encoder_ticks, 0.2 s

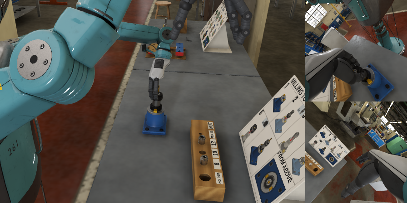R joints 126 2 -45 44 49 -112 30, 562 -104 530, 0 0 -100, 100 0 0, 96, tips 15 -12 123, 21 106 124, 4 106 125. L joints 106 55 -111 54 138 -93 -107, 493 415 141, 0 -1 -100, 21 98 -1, 29, tips 21 -27 124, 21 -68 125, 4 -73 125. Torso joints 308. Base. Camera 450 -661 691, 3 88 -48, 100 -2 3
3479,2073,1539,2548,2607,770,2387,96,15,-12,123,21,106,124,4,106,125,3257,2679,786,2668,3617,992,835,29,21,-27,124,21,-68,125,4,-73,125,308,0,0,2048

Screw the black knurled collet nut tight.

3480,2071,1538,2537,2606,775,2382,96,15,-12,123,21,106,124,4,106,125,3239,2630,795,2597,3609,935,760,11,9,-47,117,20,-57,122,5,-62,122,308,0,0,2048
